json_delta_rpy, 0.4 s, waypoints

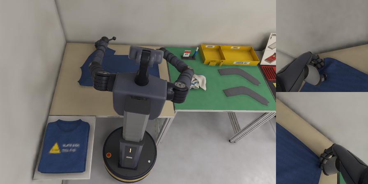R 705 -107 20, 4 1 -100, 99 15 4, 0, tips 16 43 121, 21 58 125, 4 57 124, -13 55 122, -28 56 109. L 720 406 15, 2 1 -100, -78 -63 -3, 26, tips 16 -31 123, 21 -72 126, 4 -71 125, -13 -69 122, -28 -71 109. Base. Camera -618 9 1338, 57 0 -82, 12 -99 9

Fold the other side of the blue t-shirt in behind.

{"right": {"position": {"x": 0.4, "y": 0.1, "z": -0.5}, "rotation": {"roll": -0.3, "pitch": 0.3, "yaw": 0.3}, "thumb": {"thumb_x": 0.0, "thumb_y": 5.2, "thumb_z": -2.1}, "index": {"index_x": -0.2, "index_y": -5.2, "index_z": -2.0}, "middle": {"middle_x": 0.2, "middle_y": -2.5, "middle_z": -1.1}, "ring": {"ring_x": 0.0, "ring_y": -0.1, "ring_z": 0.0}, "little": {"little_x": 0.2, "little_y": 1.6, "little_z": 0.0}}, "left": {"position": {"x": -4.4, "y": -2.9, "z": -4.5}, "rotation": {"roll": -0.2, "pitch": 0.5, "yaw": 0.0}, "grip": 0.06, "thumb": {"thumb_x": 0.9, "thumb_y": -12.9, "thumb_z": -3.5}, "index": {"index_x": -0.6, "index_y": 10.1, "index_z": -2.2}, "middle": {"middle_x": 0.0, "middle_y": 4.5, "middle_z": -1.3}, "ring": {"ring_x": 0.0, "ring_y": 3.1, "ring_z": 0.0}, "little": {"little_x": 0.0, "little_y": 3.6, "little_z": 0.0}}}
